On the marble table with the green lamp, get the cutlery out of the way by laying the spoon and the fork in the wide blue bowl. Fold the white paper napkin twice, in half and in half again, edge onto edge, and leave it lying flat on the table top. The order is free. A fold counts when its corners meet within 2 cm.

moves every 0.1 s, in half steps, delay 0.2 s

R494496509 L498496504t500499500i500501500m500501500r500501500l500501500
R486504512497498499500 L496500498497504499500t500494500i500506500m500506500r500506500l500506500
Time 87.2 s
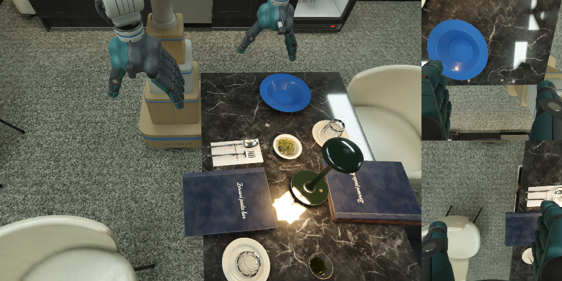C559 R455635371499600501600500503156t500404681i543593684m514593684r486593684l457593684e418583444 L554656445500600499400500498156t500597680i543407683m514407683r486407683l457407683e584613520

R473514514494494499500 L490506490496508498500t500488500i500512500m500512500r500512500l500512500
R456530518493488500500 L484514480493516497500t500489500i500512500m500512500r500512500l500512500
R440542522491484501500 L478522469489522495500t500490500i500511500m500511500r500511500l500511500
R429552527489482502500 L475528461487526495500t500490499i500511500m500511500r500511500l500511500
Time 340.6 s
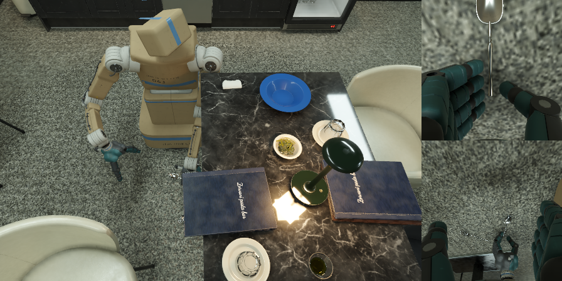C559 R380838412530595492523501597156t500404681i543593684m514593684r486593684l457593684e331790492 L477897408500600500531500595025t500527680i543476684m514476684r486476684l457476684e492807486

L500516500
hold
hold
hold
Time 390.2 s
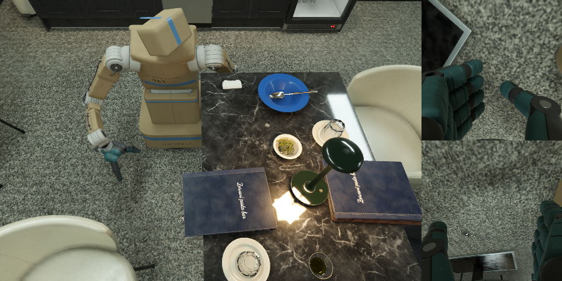C559 R380838412529595492523501597156t500404681i543593684m514593684r486593684l457593684e331790492 L533860455513598485432519571028t500529681i543475683m514475683r486475683l457475683e536792547

L476516441502466510500
L472518442501466512500
L471522444501466512500
L470522446502466510500
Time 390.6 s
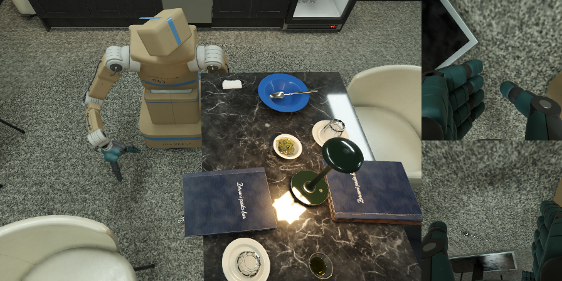C559 R380838412529595492523501597156t500404681i543593684m514593684r486593684l457593684e331790492 L528863441508599493415511552028t500529681i543475683m514475683r486475683l457475683e534801528

L470522446502466510500
L469522444501466512500
L470522446501466512500
L470520446502466510500
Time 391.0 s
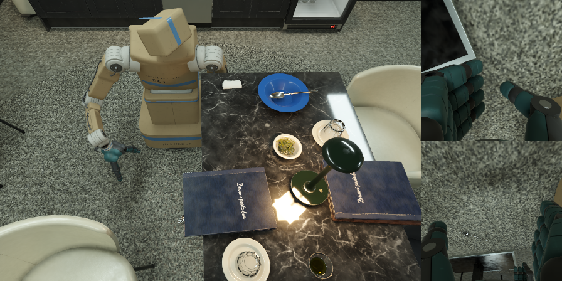C559 R380838412529595492523501597156t500404681i543593684m514593684r486593684l457593684e331790492 L521869429501600497404502528028t500529681i543475683m514475683r486475683l457475683e530805514

L468520447502466510500
L468520447501466512500
L468522447501466512500
L467522445500468510500
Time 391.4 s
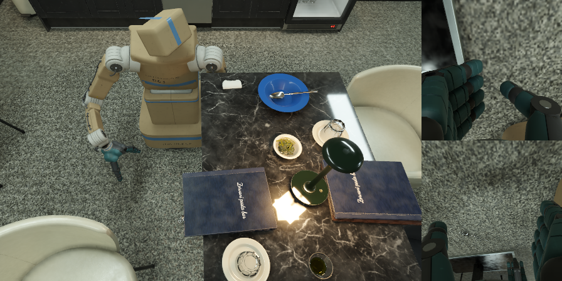C559 R380838412529595492523501597156t500404681i543593684m514593684r486593684l457593684e331790493 L513874417493600499400493502028t500529681i543475683m514475683r486475683l457475683e527806501

L463522440496468512500
L461522437492468513500
L457522435490468514500
L454522434489468515500
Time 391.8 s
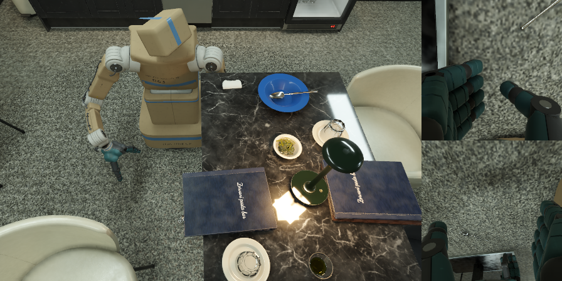C559 R380838412530595492523501597156t500404681i543593684m514593684r486593684l457593684e331790493 L506880405485599496404484477028t500529681i543475683m514475683r486475683l457475683e524806489

L456522433487468514500
L457522435487468514500
L454522434489468515500
L456522436489468515500
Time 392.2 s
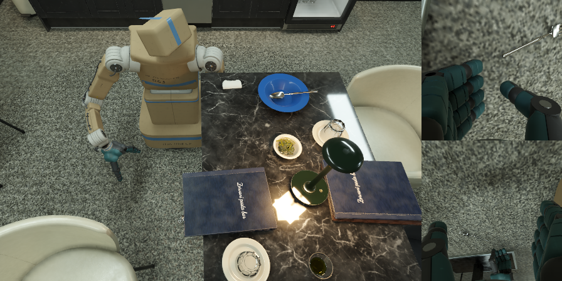C559 R380838412530595492523501597156t500404681i543593684m514593684r486593684l457593684e331790493 L496886390476596486415472456028t500529681i543475683m514475683r486475683l457475683e519805481

L458520439489470512500
L464516447491474511500
L474510459493480507500
L484506477493488505500
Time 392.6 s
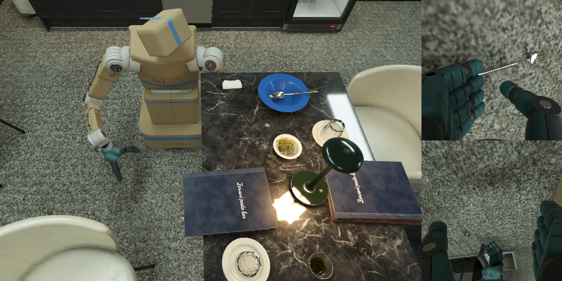C559 R380838412530595492523501597156t500404681i543593684m514593684r486593684l457593684e331790493 L486891375470592473431460440028t500529681i543475683m514475683r486475683l457475683e513803472

L492500491
L500496500498498501500
L501496502
hold
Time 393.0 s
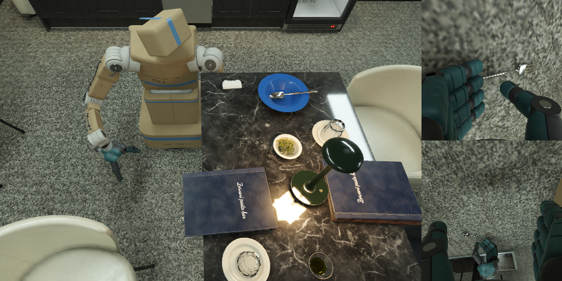C559 R380838412530595492523501597156t500404681i543593684m514593684r486593684l457593684e331790493 L481894369469589467439455435028t500529681i543475683m514475683r486475683l457475683e510802468

L500500500
L502504496499500498500
L504510495
L503512498
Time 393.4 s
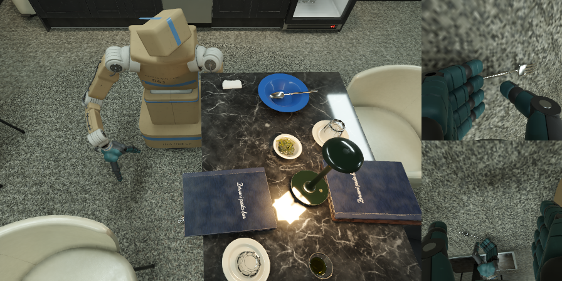C559 R380838412530595492523501597156t500404681i543593684m514593684r486593684l457593684e331790493 L481894369469589467440455434028t500529681i543475683m514475683r486475683l457475683e510802468

L503512501
L500510500
L500508500
hold
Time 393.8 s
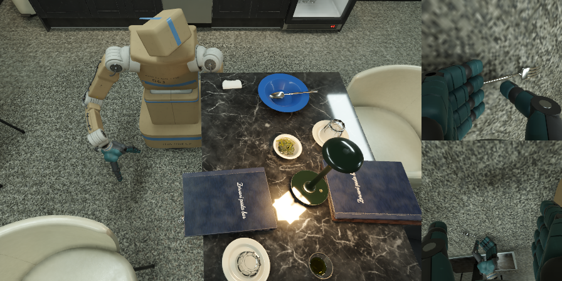C559 R380838412530595492523501597156t500404681i543593684m514593684r486593684l457593684e331790493 L482897368470589466440455434028t500529681i543475683m514475683r486475683l457475683e510801465

hold
L508500512500498500500
L518500522
L525500529500498500500
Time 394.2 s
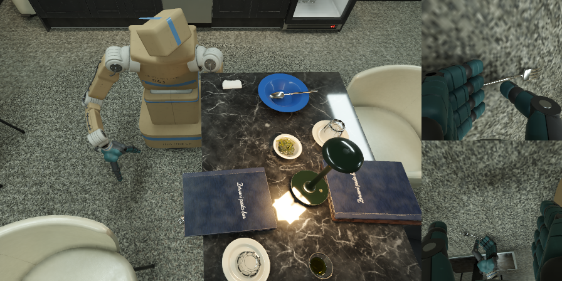C559 R380838412530595492523501597156t500404681i543593684m514593684r486593684l457593684e331790493 L482898368470589466440455434027t500529681i543475683m514475683r486475683l457475683e509800464

L526500531502498499500m500499501l500499501
L524498532502498499500m500498501r500498501
L526498531500498500500l500498501
L526500531500496500500
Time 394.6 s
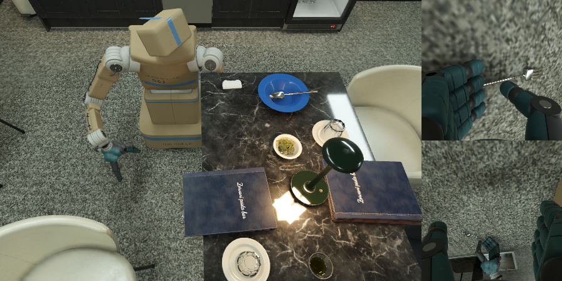C559 R380838412530595492523501597156t500404681i543593684m514593684r486593684l457593684e331790493 L486898373471589466441455433027t500529681i543476683m514476683r486476683l457476683e512803470

L526500531502496499500
L525500529
L523498526502498499500
L514498517r500498501
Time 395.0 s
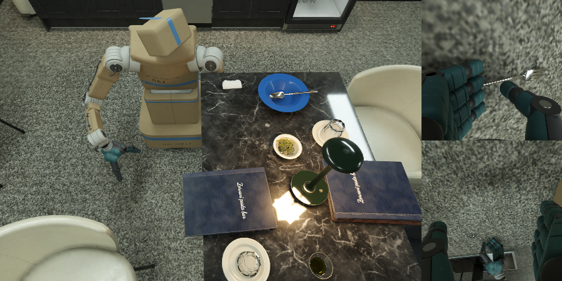C559 R380838412530595492523501597156t500404681i543593684m514593684r486593684l457593684e331790493 L492898379472590466442456431027t500529681i543475683m514475683r486475683l457475683e515805477

L506500508500500500500m500498501
Ll500499500
hold
L502500503
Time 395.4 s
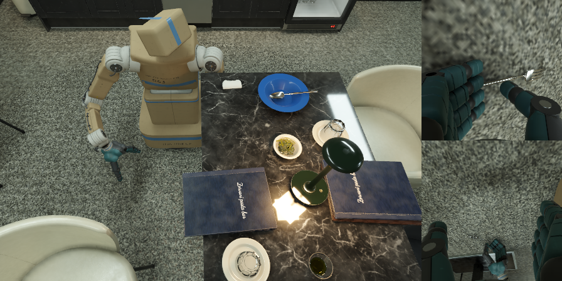C559 R380838412530595492523501597156t500404681i543593684m514593684r486593684l457593684e331790493 L495898382473590466443456431027t500529681i543475684m514475684r486475684l457475684e517806481

L510500515500496500500
L519500528502492499500
L526500541502488499500
L528500544502486499500
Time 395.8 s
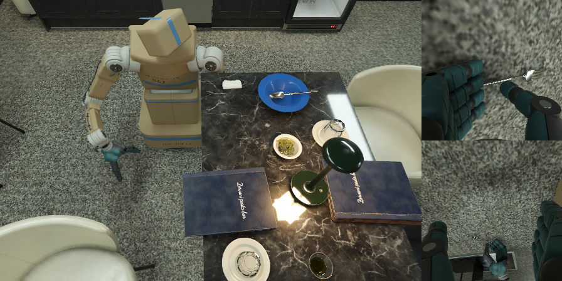C559 R380838412530595492523501597156t500404681i543593684m514593684r486593684l457593684e331790493 L496898383473590465444456429027t500529681i543475684m514475684r486475684l457475684e517806482

L527498547502486499500
L525498546502486499500r500498501
L523500547500488500500m500498500r500498500
L520500547500492500500
